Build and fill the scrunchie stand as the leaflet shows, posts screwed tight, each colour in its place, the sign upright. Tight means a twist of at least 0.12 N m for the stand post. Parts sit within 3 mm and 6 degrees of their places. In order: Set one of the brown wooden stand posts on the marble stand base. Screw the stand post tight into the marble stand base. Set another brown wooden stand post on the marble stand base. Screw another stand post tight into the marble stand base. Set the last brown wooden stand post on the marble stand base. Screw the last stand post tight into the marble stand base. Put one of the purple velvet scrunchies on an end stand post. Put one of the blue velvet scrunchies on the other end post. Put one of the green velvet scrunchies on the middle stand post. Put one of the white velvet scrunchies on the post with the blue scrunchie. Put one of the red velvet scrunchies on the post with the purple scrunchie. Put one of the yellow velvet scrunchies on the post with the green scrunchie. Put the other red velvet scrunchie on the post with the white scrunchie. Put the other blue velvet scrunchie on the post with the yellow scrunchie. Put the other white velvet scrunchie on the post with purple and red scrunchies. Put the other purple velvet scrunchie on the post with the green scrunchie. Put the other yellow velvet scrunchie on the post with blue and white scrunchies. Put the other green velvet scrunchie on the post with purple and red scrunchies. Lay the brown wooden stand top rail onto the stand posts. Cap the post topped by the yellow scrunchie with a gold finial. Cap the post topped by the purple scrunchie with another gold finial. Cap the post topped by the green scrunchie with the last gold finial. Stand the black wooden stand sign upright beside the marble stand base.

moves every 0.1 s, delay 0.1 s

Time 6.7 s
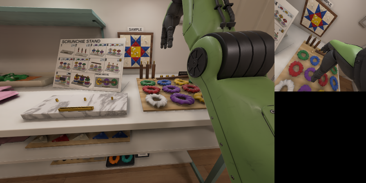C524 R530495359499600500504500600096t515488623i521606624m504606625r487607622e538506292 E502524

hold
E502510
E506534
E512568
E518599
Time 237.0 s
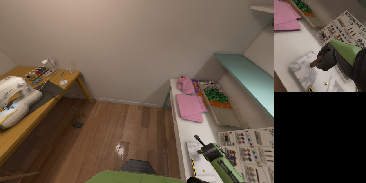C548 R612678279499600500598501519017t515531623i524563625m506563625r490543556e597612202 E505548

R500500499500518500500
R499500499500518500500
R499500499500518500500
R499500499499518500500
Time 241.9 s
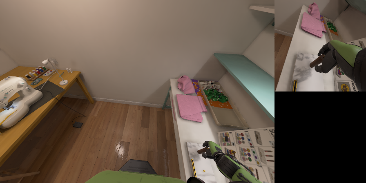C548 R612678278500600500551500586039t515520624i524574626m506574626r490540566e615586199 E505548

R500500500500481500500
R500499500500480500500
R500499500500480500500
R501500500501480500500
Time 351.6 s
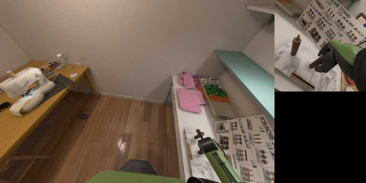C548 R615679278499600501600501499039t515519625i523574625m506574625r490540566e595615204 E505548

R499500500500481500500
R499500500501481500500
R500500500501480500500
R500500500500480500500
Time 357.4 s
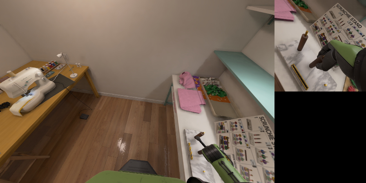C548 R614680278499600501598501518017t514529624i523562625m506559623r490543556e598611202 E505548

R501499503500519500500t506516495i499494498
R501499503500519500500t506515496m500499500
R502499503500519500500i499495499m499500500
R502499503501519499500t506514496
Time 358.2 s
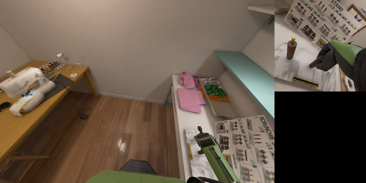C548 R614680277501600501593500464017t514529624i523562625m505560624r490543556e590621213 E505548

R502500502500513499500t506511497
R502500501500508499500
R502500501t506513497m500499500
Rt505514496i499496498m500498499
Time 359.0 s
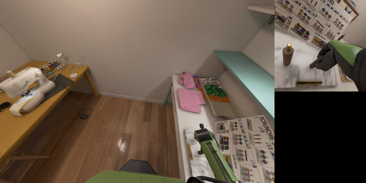C548 R614680278502600500586499450017t516529624i523562625m506560624r490543556e589623216 E505548

Rt500498500i500502500m500502500
Rt500497500i500503500m500503500
Rt501497500i500505500m500504500
Rt501494500i500509501m500509501r500499502
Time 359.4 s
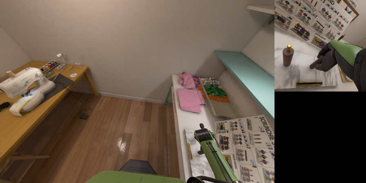C548 R615680278502600501586498450024t515525625i523565625m506563624r490543556e589623216 E505548

Rt500493499i500508500m500509501r500498506
Rt500496500i501506500m501508501r500497507
Rr500498507
Ri500502500
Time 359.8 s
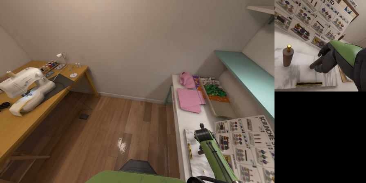C548 R615680278502600501586498450039t515519624i524573625m506573625r490540563e589623216 E505548

R500500500500498500500t500501500i500501500r500500503
R500500500500495501500
R500500500500490501500
R500499500500484501500
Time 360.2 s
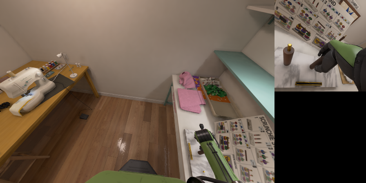C548 R615680278501600500590499456039t515520625i524574625m506573625r490540566e590622214 E505548

R500499500501481501500
R500500501501480501500
R500500500500480501500
R500499500500480500500
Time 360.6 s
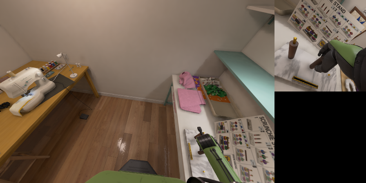C548 R615680278500600501599500484039t515520625i524574625m506573625r490540566e593618208 E505548

R499500500500480500500
R499500501500480500500
R499500500500480500500
R499500500501480500500
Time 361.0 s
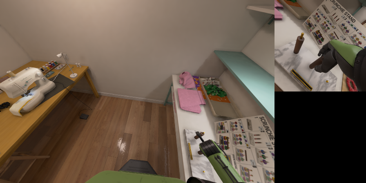C548 R614679278500600501599500514039t515520625i524574625m506573625r490540566e597612202 E505548

R500500500501480500500
R500500500500480499500
R499500500500480499500
R499500500500480500500
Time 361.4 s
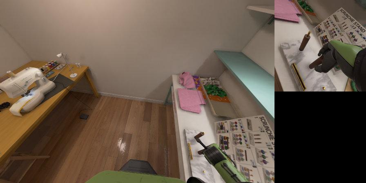C548 R614679278500600501591500542039t515520625i524574625m507573625r490540566e603604198 E505548

R499500500500480500500
R499501500500480500500
R499501500500481500500
R500500500500481500500
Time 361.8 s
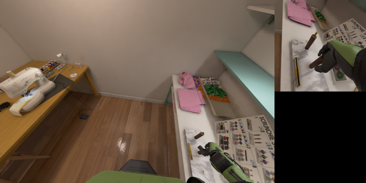C548 R614680278500600501575499567039t515520625i524574625m506573625r490540566e608595197 E505548

R500500500500480500500
R499500500500480501500
R499500500500480501500
R500501500500480500500
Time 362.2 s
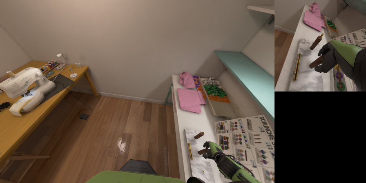C548 R613680278500600501552500586039t515520625i524574625m507573625r490540566e614587199 E505548

R500501500500480500500
R499500500500480500500
R499499500501480500500
R500499500501480500500
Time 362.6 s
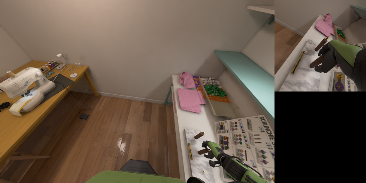C548 R613680278500600501524499597039t515520625i524574625m507573625r490540566e617581201 E505548

R500500499501483499500
R500500499502488499500
R500500500501492500500
R500499500
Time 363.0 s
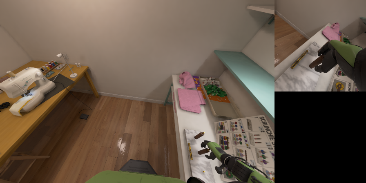C548 R613680277500600503504497600039t515520625i524574625m506573625r490540566e619578203 E505548

hold
hold
Rt500509500i500492500m500492500
Rt500505499i500498500m500498500
Rt501519495i499491498m499491497r500500498
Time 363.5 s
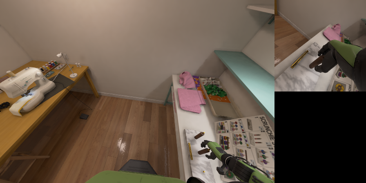C548 R613680277500600503504497600032t515524625i524570625m507570625r490540566e619578204 E505548

Rt500504500i500495500m500495500r500500501
Rt499498501i500496501m500496501r500500501
Rt499494501i500499501m500498501r500500501
Rt500505499i500498499
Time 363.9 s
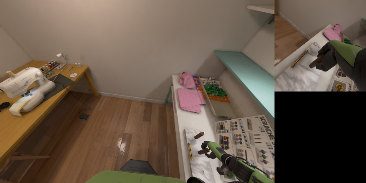C548 R613680277500600503504497600022t515528624i524565626m506565625r490540566e619578204 E505548

Rt502524492i499489496m499489495r500500497
Rt504538484i498483493m499483492
Rt505537483i497482494r500500497
R499499501500502500500t504533485i497483494m500487494r500500497
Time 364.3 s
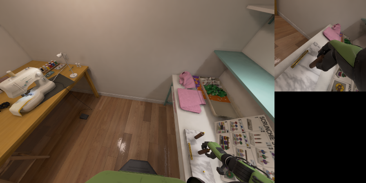C548 R613680277500600503504497600015t515532623i524563624m505560623r490540564e619578204 E505548

R500499501500505500500t504530487i497484494m500488495r500500497
R500499501499510501500t503526489i498487495m501490496r500500497
R500500501498515501500t503522492i498490497m501493497r500500497
R499500502498518500500t502517495i498492498m501495498
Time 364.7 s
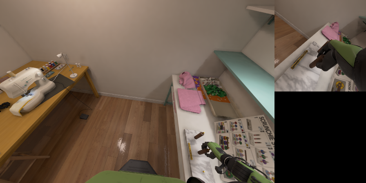C548 R613680277500600502514498599015t515532623i524563625m506560624r490540560e618580202 E505548

R499500501499518500500t501512496i499494498m500497499r500501497
R500500501499518501500t501512497i499495499m500498500
R500500501499519500500t502510498i499496499m500499500r500501498
R500500501500519500500t502511497r500501499
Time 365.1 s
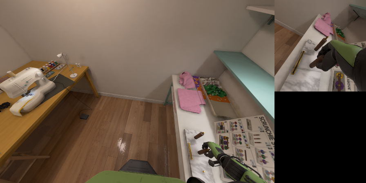C548 R613680278500600501540499592017t514530624i524562625m506561624r490541557e615585199 E505548

R500500501500519500500i499496499
R501500501500519500500t503511497r500501499
R500499501500519500500
R501499501500519500500
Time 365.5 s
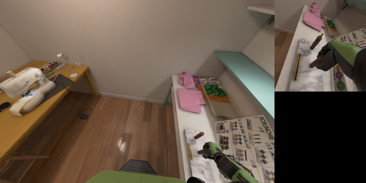C548 R614680278500600501564499577017t514529624i524562625m506561624r490542556e610592197 E505548

R501499501500519500500
R500499501500519500500t503513496m500498499
R500499501500519500500
R501499501500519500500
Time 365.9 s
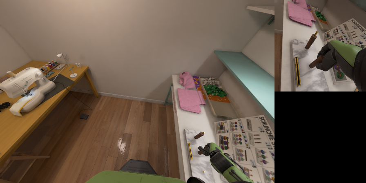C548 R614680278500600501583500556017t515529624i524562625m506561624r490543556e605600197 E505548

R501499501500519500500i499495498
R501499501500519500500
R501499501500519500500t503514496
R501499500499518500500t503515496
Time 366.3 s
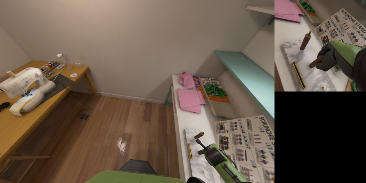C548 R614680278499600501595500531017t514529624i523562625m506560624r490543556e600608199 E505548

R501499501499519500500t504516495
R501499501500519500500t504517495i499495498
R500499501500519500500
R500499501500519500500
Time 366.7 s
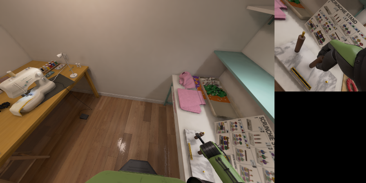C548 R614680277499600501600501505017t515529624i523562624m506560624r490543556e595614204 E505548

R501499501500519500500t504518494i499494498m500498499
R501499501500519499500m500497499
R501499501499519499500t504519494
R501499501499519499500i499493498
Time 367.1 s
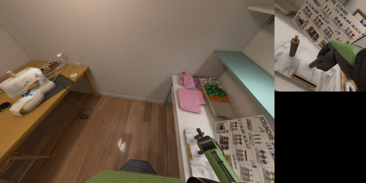C548 R614680277499600501597501477017t514529624i523562624m506560624r490543556e592619210 E505548

R501499501500519498500
R501499501500516498500
R501499501499512499500t505517495
R502500501499508499500i499494498m500498499
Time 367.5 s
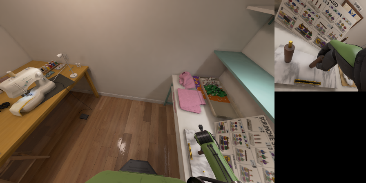C548 R614680277501600500589499454017t514530624i524562624m506560624r490543556e589623215 E505548

hold
Rt505516495
R502499501
hold
Rt503508498i499497500m500499500
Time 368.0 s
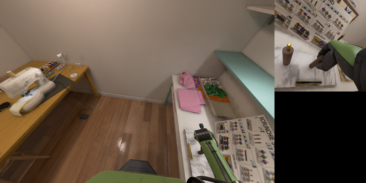C548 R614680277501600499586498450017t514529624i523562625m506561624r490543556e589623216 E505548

Rt500501500i500500501m500499500
Rt500499500i500501500m500502500
Rt500498500i500503500m500503500
Rt501497500i500504500m500504500
Rt501493499i500509500m500509500r500499502
Rt502492500i500508500m500510501r500499505
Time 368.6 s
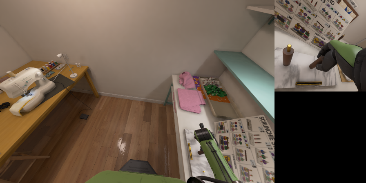C548 R614680278502600500586498450024t514525624i523565625m506564624r490543556e589623216 E505548

Rt501495500r500499505
Ri500503501r500499506
Ri500502500r500499505
R499500500500498500500m500501500r500499505
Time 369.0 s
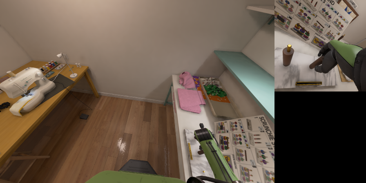C548 R614680278502600500586498450039t515519624i523573625m506573625r490541562e589623217 E505548

R499500500500495500500
R500500499501490501500
R500500500501484501500
R500500500500481501500
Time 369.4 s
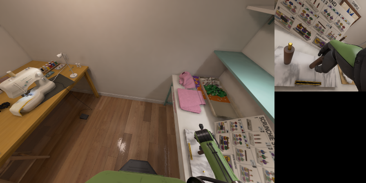C548 R614680277501600500591499459040t515519624i523574625m506574625r490540566e590621213 E505548

R500500500500480501500
R500500500500480501500
R500500501501480500500
R500500501501480500500
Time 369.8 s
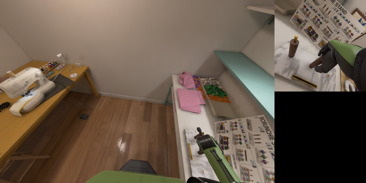C548 R614680278499600500599501488040t515519624i523574625m506574625r490540566e594616206 E505548

R499500500500480500500
R499500500500480500500
R500500500501480499500
R500500500501480499500
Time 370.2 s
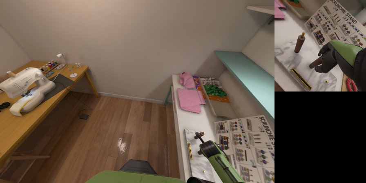C548 R614680278499600501598501517040t515519624i523574625m506574625r490540566e598610201 E505548

R499500500500480499500
R499500500500480499500
R500500500501480500500
R500500500501480500500
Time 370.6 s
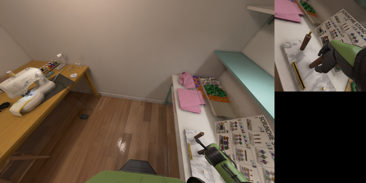C548 R614680278500600500589500546040t515519624i523574625m506574625r490540566e604602197 E505548

R500500500500480500500
R499500500500480500500
R499500501500480500500
R500500501500480500500
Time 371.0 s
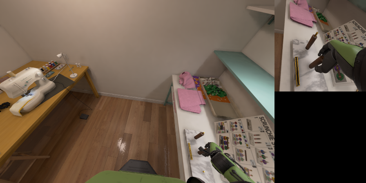C548 R614680278500600501572499570040t515519624i523574625m506574625r490540566e610593197 E505548

R500500500500480501500
R500500500500481501500
R500500500500481500500
R500500500500480500500
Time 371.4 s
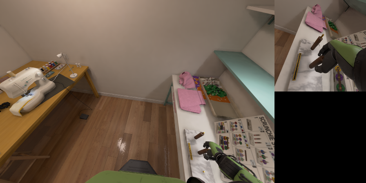C548 R613680278499600501548499588040t515519624i523574625m506574625r490540566e615585199 E505548

R500500501500480500500
R500500500501480500500
R500500500502480500500
R500499499502483499500
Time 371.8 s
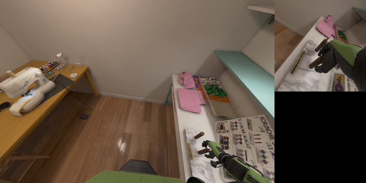C548 R613680278499600502520498598040t515519624i523574625m506574625r490540566e618579202 E505548

R499499499501487499500
R499499500501492500500
hold
hold
